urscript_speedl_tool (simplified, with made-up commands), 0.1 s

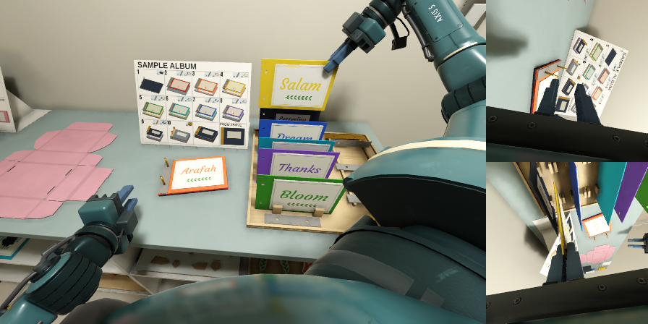R 233 183 564, -57 82 5, -8 0 -100, 3. L -267 377 274, -12 34 93, -4 -94 34, 26. Base. Head -36 44. Camera 488, 0 70 72, 100 0 0

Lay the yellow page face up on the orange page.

right: speedl(in_tool([-0.110, 0.055, 0.086, -0.52, 0.01, 0.32]), a=5)
right: rq_move(255)
left: speedl(in_tool([0.000, 0.000, 0.000, 0.00, 0.00, 0.00]), a=5)
left: rq_move(195)
set_base([0.000, 0.000, 0.00])
set_head([0.00, 0.00])
